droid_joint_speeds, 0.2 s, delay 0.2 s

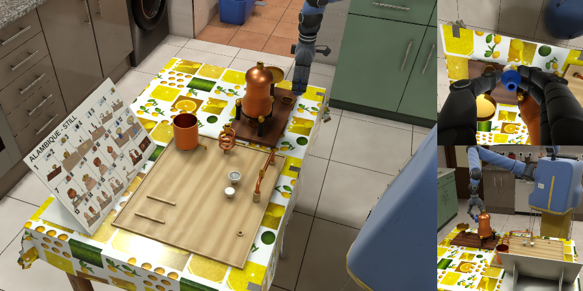R joints 127 49 -132 115 -69 17 29, 686 -355 158, -1 1 -100, -51 86 1, 29, tips 0 -27 176, 15 23 178, -15 27 178. Torso joints 581. Base. Camera -27 792 1046, 52 -53 -67, -71 -71 0

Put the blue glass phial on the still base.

[-0.17, 0.04, 0.11, -0.22, -0.09, -0.07, -0.20, 0.90, 0.000, 0.000, 0.000, 0.000, 0.000, 0.000, 0.000, 0.000, 0.000, -0.009, 0.000, 0.000, 0.00]
